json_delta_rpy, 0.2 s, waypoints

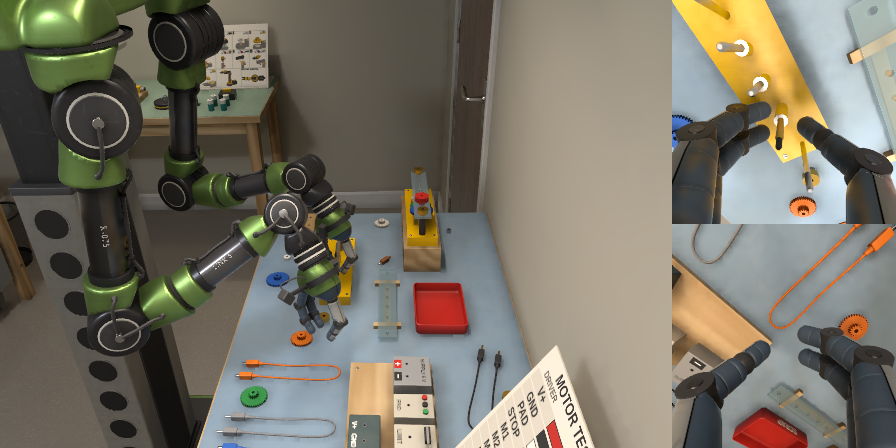R 373 -163 116, 0 -1 -100, -77 64 -1, 24, tips 0 -21 146, 12 20 146, -12 20 146. L 376 115 68, 1 7 -100, 83 -56 -3, 23, tips 0 20 145, 12 -20 147, -12 -20 147. Base. Camera 499 -1005 851, -9 85 -51, 100 7 -5

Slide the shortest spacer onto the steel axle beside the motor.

{"right": {"position": {"x": 0.1, "y": -0.3, "z": -0.1}, "thumb": {"thumb_x": 0.0, "thumb_y": 0.1, "thumb_z": -0.1}, "index": {"index_x": 0.0, "index_y": 0.5, "index_z": 0.0}, "middle": {"middle_x": 0.0, "middle_y": 0.6, "middle_z": 0.0}}, "left": {"position": {"x": 1.6, "y": 0.5, "z": 50.5}, "rotation": {"roll": -0.3, "pitch": -0.1, "yaw": 0.0}, "thumb": {"thumb_x": 0.0, "thumb_y": 0.1, "thumb_z": 0.0}, "index": {"index_x": 0.0, "index_y": 0.2, "index_z": 0.0}, "middle": {"middle_x": 0.0, "middle_y": -0.6, "middle_z": 0.0}}}
